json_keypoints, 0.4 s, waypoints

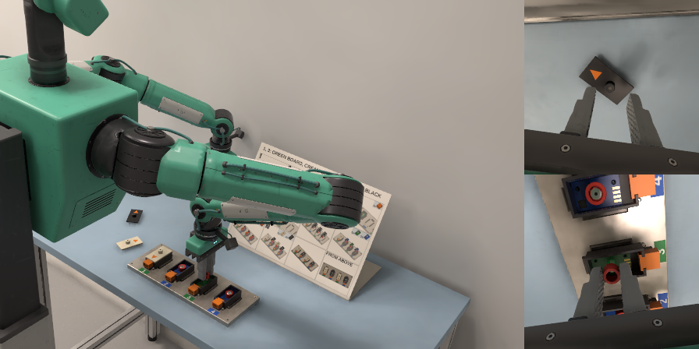R 329 -212 58, 0 0 -100, -100 1 0, 19. L 704 57 59, 0 1 -100, -22 -97 -1, 35. Base. Camera -720 -1057 1126, 72 48 -49, 59 -80 8
{"right": {"points": [328.4, -211.8, 178.2, 347.8, -212.0, 58.3, 309.3, -211.7, 58.2]}, "left": {"points": [703.1, 55.7, 178.7, 697.4, 29.6, 58.5, 709.7, 83.5, 59.0]}, "base": [0.0, 0.0, 0.000]}

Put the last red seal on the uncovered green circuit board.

{"right": {"points": [329.0, -212.5, 175.3, 348.2, -212.4, 55.3, 310.0, -212.0, 55.3]}, "left": {"points": [702.9, 55.8, 179.0, 697.2, 29.6, 58.8, 709.5, 83.5, 59.2]}}
